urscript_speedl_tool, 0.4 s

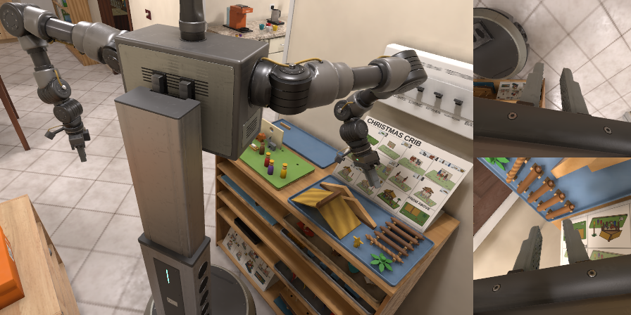R 527 698 809, 42 77 -48, 0 53 85, 29. L -596 737 971, -1 100 -1, -43 0 90, 23. Base. Camera 862, 2 59 80, 100 -4 0

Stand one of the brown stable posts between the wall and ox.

speedl(in_tool([-0.055, -0.037, 0.221, 0.21, -0.19, 1.54]), a=5) # right
rq_move(188) # right
speedl(in_tool([0.000, 0.000, 0.000, 0.00, 0.00, 0.00]), a=5) # left
rq_move(201) # left
set_base([0.000, 0.000, 0.000])
